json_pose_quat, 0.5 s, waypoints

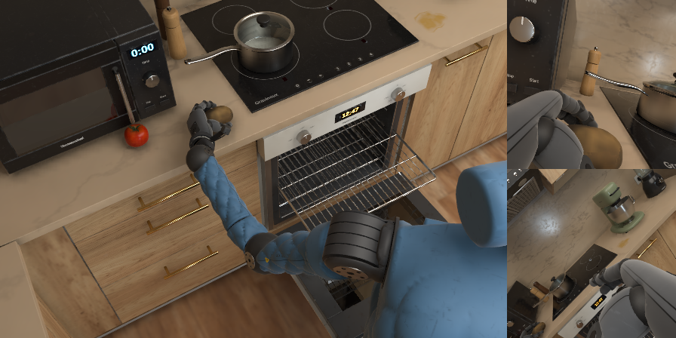R 450 -57 1199, -17 96 -24, 98 14 -14, 96, tips 17 -13 122, 29 106 124, 6 107 125, -18 107 121. L 524 700 936, 78 -26 -57, -47 -85 -25, 55, tips 17 -10 124, 27 -80 125, 6 -83 125, -16 -86 121. Camera -463 237 2115, 57 21 -80, 29 -96 -5
{"right": {"position": [0.450, -0.057, 1.199], "rotation": [0.501, -0.549, -0.563, -0.360], "gripper": 0.096, "thumb": [0.017, -0.013, 0.122], "index": [0.029, 0.106, 0.124], "middle": [0.006, 0.107, 0.125], "ring": [-0.018, 0.107, 0.121]}, "left": {"position": [0.524, 0.700, 0.936], "rotation": [0.005, 0.843, -0.274, 0.463], "gripper": 0.055, "thumb": [0.017, -0.010, 0.124], "index": [0.027, -0.080, 0.125], "middle": [0.006, -0.083, 0.125], "ring": [-0.016, -0.086, 0.121]}}

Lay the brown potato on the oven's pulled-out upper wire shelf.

{"left": {"position": [0.524, 0.699, 0.933], "rotation": [0.009, 0.843, -0.275, 0.463], "gripper": 0.037, "thumb": [0.020, -0.045, 0.117], "index": [0.025, -0.065, 0.122], "middle": [0.006, -0.073, 0.123], "ring": [-0.015, -0.078, 0.121]}}
